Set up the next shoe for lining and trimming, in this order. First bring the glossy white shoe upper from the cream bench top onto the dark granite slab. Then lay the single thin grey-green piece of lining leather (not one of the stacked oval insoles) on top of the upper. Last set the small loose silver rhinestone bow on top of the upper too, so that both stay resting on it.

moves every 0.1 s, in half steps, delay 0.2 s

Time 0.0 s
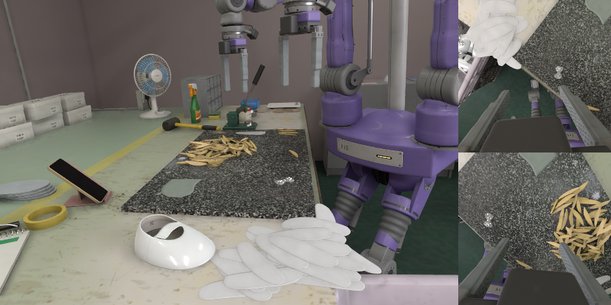C519 R502531486500600500444500583080e592446535 L537523425500600500444500583080e634447459

hold
R493506486496506500500 L511500491
R484516465490516499493 L529500478
R474526439486522499500 L546500463
R465534420484524499500 L559500454
R458540408484524499500 L565500450
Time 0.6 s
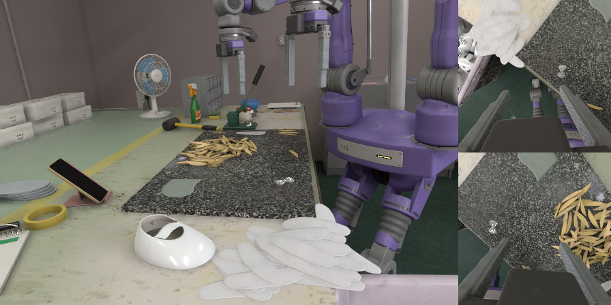C519 R500533481500600495451504587076e589447533 L541523422500600500444500583080e636447459

R456540405484524499492 L567500448
R456540407484524499500 L567500448
R456540407484524499500 L565500450
R456542407484524499500 L555500457
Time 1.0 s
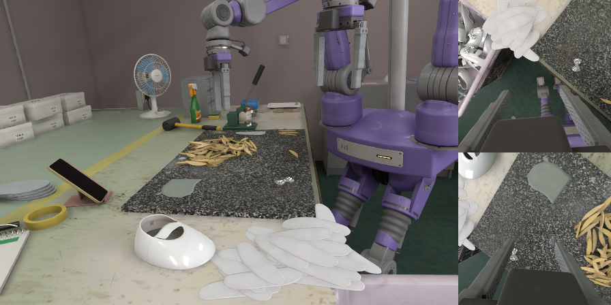C519 R490543459499598482470517594065e574451524 L557523410500600500444499583080e645446464

R456542407484524499493 L542500467
R454540407484524501500 L527500480
R454540407484524501500
R456540407484524499500
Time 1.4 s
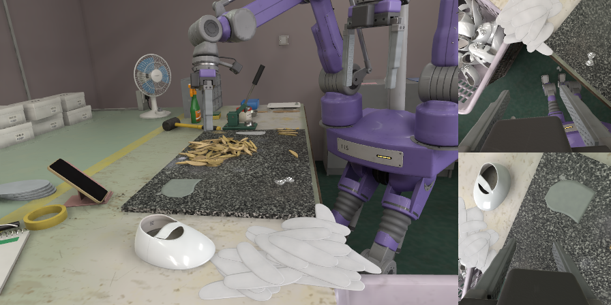C519 R480552438496596472487527595058e562459514 L566523402500600500444499583080e647446467

R454540407484524499493
R454540407484524501500
R454540407484524501500
R456538407484524499500
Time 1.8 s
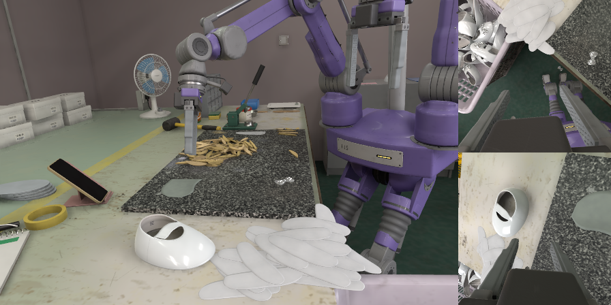C519 R471560420491593463503537593051e554467506 L567523402500600500444500583080e647446467

R454538409484524499489
R454542411484524499500
R459546416484524501500
R466542434484524501500
